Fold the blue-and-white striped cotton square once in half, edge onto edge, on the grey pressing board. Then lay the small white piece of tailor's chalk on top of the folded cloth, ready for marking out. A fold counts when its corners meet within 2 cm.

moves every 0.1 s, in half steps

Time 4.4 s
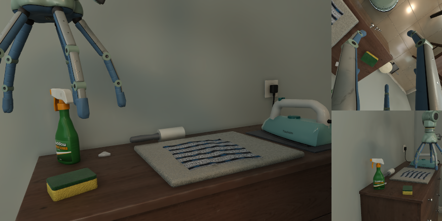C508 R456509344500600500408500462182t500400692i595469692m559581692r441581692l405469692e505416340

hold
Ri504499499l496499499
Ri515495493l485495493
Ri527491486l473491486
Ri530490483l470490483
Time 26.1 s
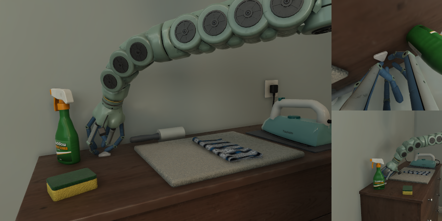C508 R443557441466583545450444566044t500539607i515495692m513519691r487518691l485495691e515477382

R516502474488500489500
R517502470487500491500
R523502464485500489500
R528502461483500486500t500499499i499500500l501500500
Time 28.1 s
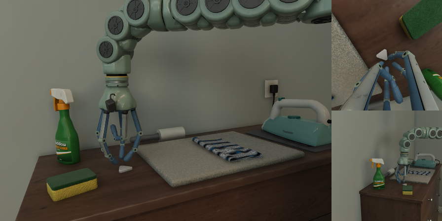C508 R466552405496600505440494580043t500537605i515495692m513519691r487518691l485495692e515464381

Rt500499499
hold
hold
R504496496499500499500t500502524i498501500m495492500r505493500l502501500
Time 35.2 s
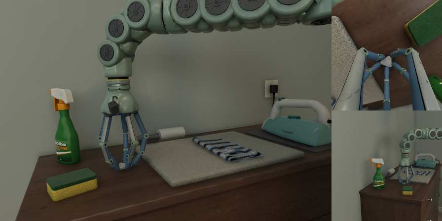C508 R469555402500600500439500579029t500481690i524492691m513517690r487517690l476492691e515466381

R504468501
R508462500
R513456498
R513464498
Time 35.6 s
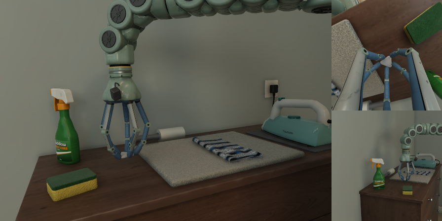C508 R471547402500600500439500579029t500481690i524492691m513517690r487517690l476492691e517457381

R508482500
hold
hold
hold
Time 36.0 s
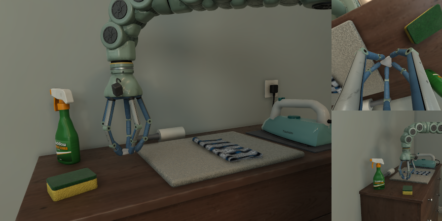C508 R472545402500600500439500579029t500481690i524492691m513517690r487517690l476492691e518454382

hold
hold
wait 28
R524494509
R552488518
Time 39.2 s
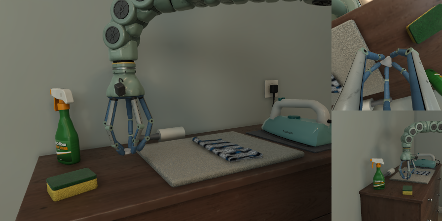C508 R475545403500600500439500579029t500481690i524492691m513517690r487517690l476492691e519452382

R580482528
R592484531
R597488533
R596490532
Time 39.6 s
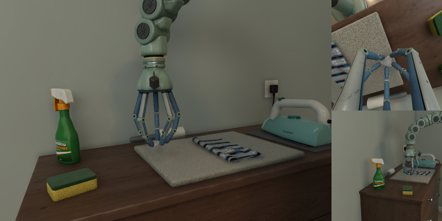C508 R494542409499600500439499579029t500481690i524492691m513517690r487517690l476492691e529437383

R595494534
R596498535
R596500535
R597506533
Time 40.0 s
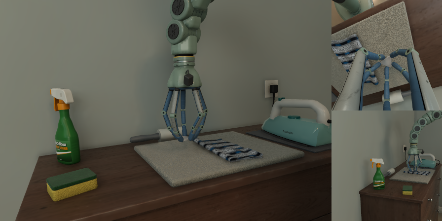C508 R515542416499600500439500579029t500481690i524492691m513517690r487517690l476492691e540429387

R597508533
R592510534
R587514530
R579516527
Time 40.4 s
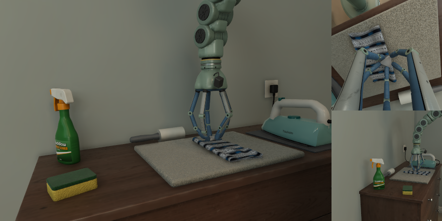C508 R534544423499600500439500579029t500481690i524492691m513517690r487517690l476492691e552427393

R559526522
R539534514
R520534508
R507528504
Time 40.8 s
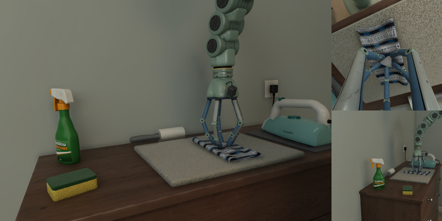C508 R542551426500600500439500579029t500481690i524492691m513517690r487517690l476492691e558430398

R501518501
hold
hold
hold
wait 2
